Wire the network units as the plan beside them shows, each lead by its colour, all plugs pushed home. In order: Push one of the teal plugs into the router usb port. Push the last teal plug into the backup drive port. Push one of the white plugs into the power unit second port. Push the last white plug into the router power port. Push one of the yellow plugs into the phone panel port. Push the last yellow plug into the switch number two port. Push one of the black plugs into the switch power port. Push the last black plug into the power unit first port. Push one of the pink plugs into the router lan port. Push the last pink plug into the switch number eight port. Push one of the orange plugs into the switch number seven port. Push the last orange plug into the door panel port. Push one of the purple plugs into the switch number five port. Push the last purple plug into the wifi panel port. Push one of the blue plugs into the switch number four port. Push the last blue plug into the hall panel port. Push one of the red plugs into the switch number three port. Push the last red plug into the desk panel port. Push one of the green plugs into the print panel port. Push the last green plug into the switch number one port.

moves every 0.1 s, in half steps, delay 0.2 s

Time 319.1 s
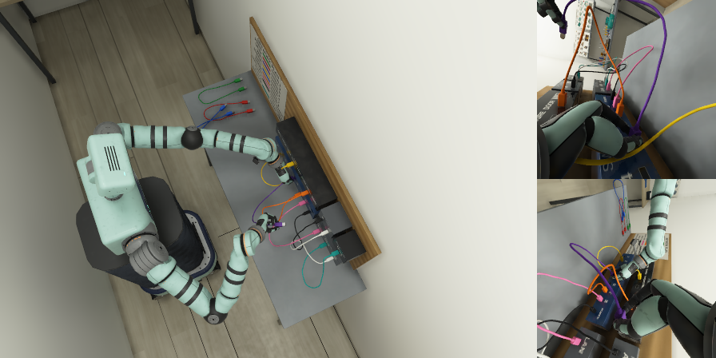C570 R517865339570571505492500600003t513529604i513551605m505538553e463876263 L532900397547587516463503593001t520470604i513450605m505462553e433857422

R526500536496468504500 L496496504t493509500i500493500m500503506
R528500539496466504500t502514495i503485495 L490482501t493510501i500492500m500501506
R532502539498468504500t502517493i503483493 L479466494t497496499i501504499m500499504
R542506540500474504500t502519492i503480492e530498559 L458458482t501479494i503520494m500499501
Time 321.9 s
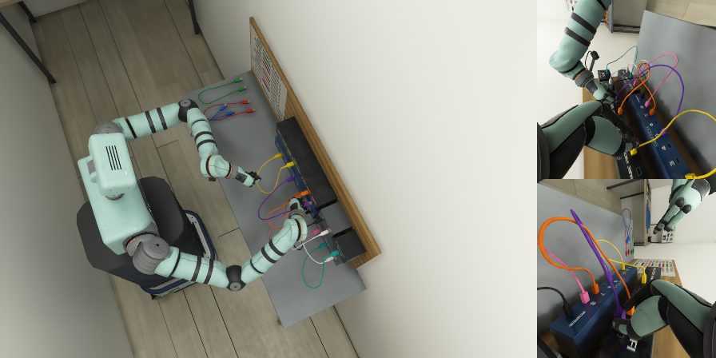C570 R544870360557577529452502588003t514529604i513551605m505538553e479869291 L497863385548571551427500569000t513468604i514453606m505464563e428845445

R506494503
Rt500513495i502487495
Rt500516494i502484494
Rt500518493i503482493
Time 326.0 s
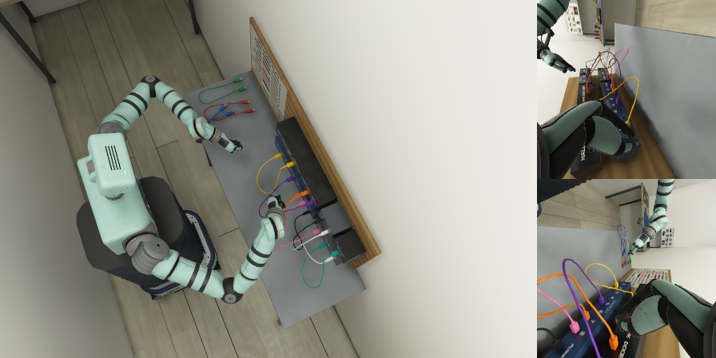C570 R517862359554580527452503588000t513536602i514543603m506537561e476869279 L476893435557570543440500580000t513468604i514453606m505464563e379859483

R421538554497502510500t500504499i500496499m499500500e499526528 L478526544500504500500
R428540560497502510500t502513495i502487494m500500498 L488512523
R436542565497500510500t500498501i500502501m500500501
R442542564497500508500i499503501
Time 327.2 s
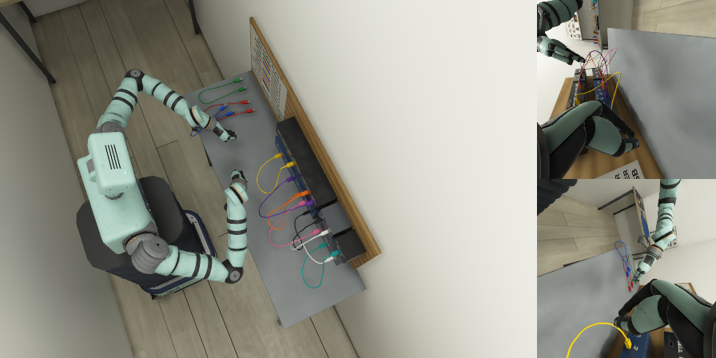C570 R485883389542588521454501589000t513532605i513547605m505536562e475880297 L470900448558571541443500582000t513468604i514453606m505464563e370857486

hold
L498498498
R500498496 L500498496
hold
hold
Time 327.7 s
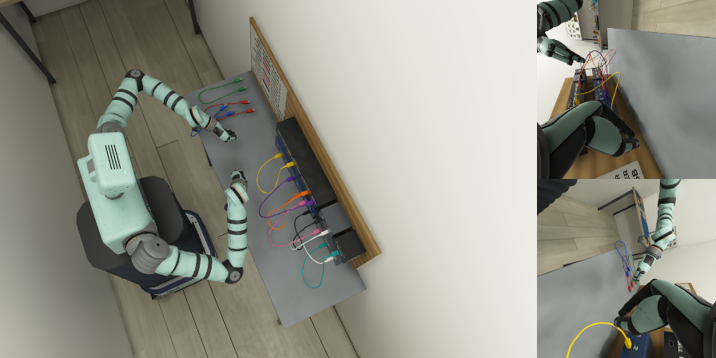C570 R485883389542588521454500589000t513532605i513547605m505536562e475881297 L471901448558571541443500582000t513468604i514453606m505464563e370858486

hold
B500502500
B500510500
B501520500
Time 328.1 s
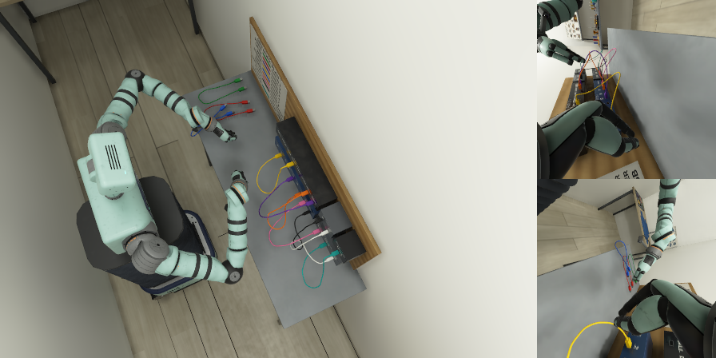C570 R485883388542588521454500589000t513532605i513547605m505536562e474881297 L471901448558571541443500582000t513468604i514453606m505464563e370858486

B502530500
R493496511 L493500511498500500500 B502540500
B502549499
B503556499
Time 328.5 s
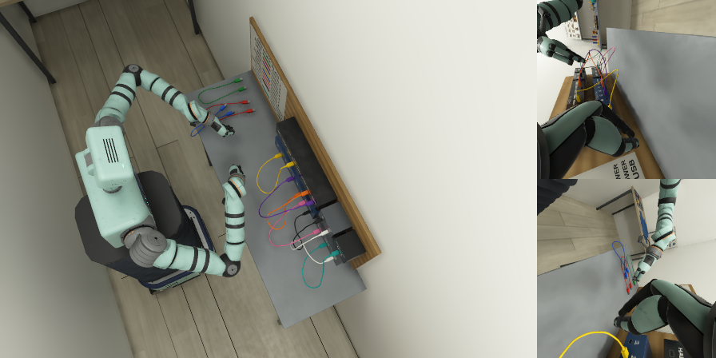C570 R481883400542588521454500589000t513532605i513547605m505536562e470880309 L466901459558571541442500582000t513468604i514453606m505464563e365857498

B503560500
B503564500
B503566500
B503566500
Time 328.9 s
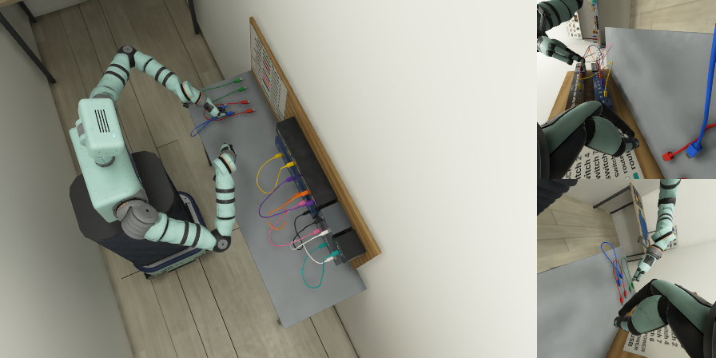C570 R470883424542588521454500589000t513532605i513547605m505536562e459881333 L456901483558571541443500582000t513468604i514453606m505464563e356857522

B503565500
B503561499
B503556499
B503549500
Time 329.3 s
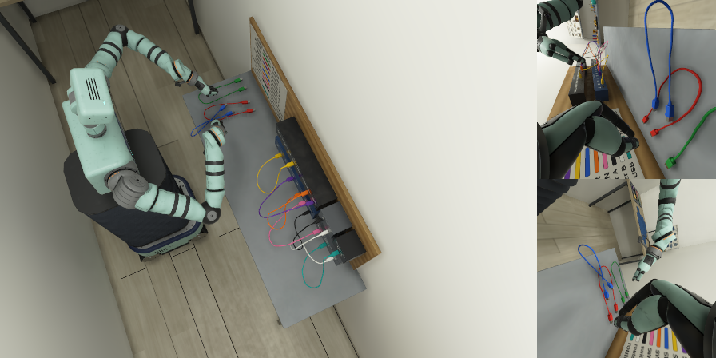C570 R459883451542588521454501589000t513532605i513547605m505536562e449881359 L445901510558571540443500582000t513468604i514453606m505464563e345857548

B502541500
B501532500
B501522500
B501511500
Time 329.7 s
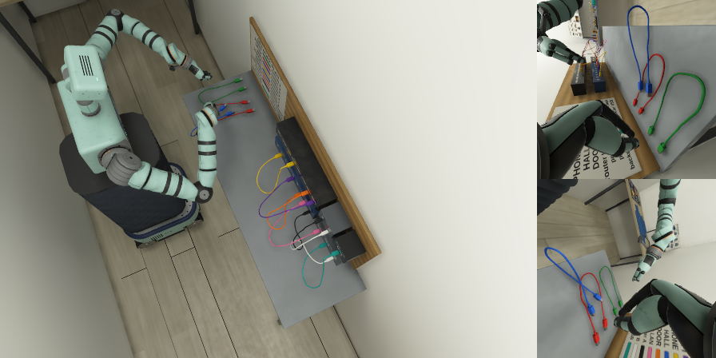C570 R452883468542588521454501589000t513532605i513547605m505536562e441881375 L438901527558571540443500582000t513468604i514453606m505464563e338858565

hold
hold
hold
hold
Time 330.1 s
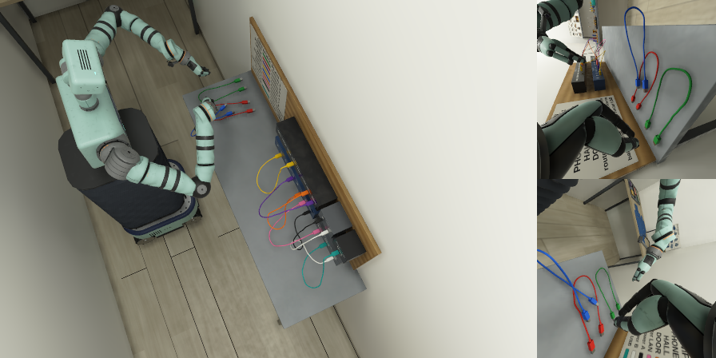C570 R452883470542588521455500589000t513532605i513547605m505536562e440881378 L437901529558571540443500582000t513468604i514453606m505464563e337858568

hold
hold
hold
hold
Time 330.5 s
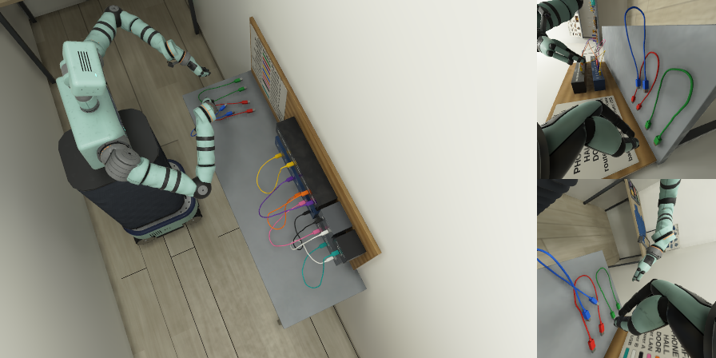C570 R451883470542588521454501589000t513532605i513547605m505536562e440881379 L437901529558571540443500582000t513468604i514453606m505464563e337857568

R500500498t500499500 L500500496
R503516506t500493500i499506500 L496516498t500506500i499494500
R506536516t500488500i499511500 L494530503t500511500i499489500
R507554525t500488500i499511500 L494522503t500512500i499488500
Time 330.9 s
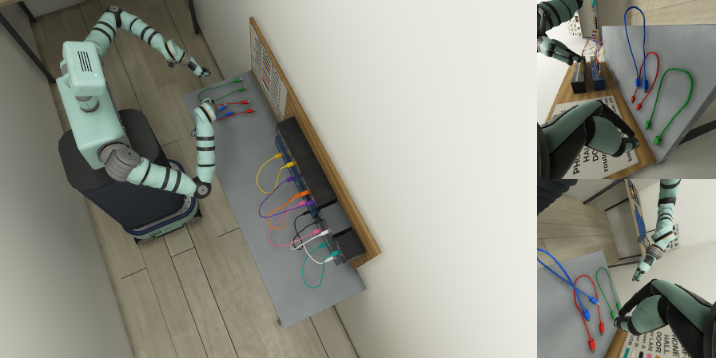C570 R452885470542588521455500589000t513531605i513548605m505536562e440882379 L437902529558571540443500582000t513469604i513452606m505464563e337859567

R509568533i500508500
R512574537
R514574539e467542534
R512572537502502500500
